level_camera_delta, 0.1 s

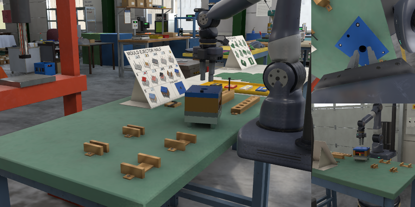R 197 219 1328, -1 100 1, 72 1 -69, 28. Base. Camera 1252, 0 23 97, 100 1 0

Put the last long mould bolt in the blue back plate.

R521499548500470499500
